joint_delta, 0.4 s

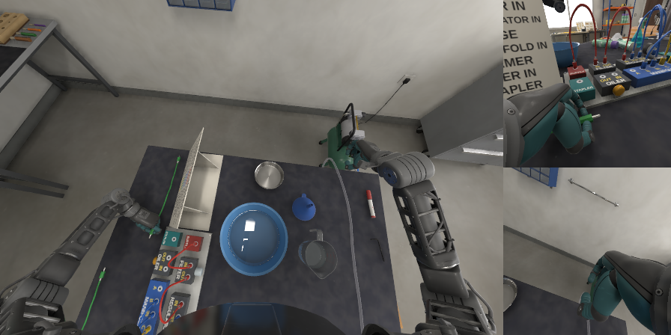R joints -7 45 6 127 34 -78 39, 469 -347 290, 4 16 -99, 97 -24 0, 12, tips 17 28 107, 17 66 107, 7 44 74, -10 41 66. L joints -3 54 -24 71 -90 93 80, 217 456 23, -49 8 -87, 15 99 0, 2, tips 18 -35 106, 19 -59 108, 6 -45 62, -10 -44 55. Torso joints 467. Base. Head 0 69. Camera 216 0 856, 36 0 -93, 0 -100 0

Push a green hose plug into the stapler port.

R500500500500500500500499t500500500i500500500m500500500r500500499 L488514508523512502511498t501492497i501508496m500500501r500501501 B500500500
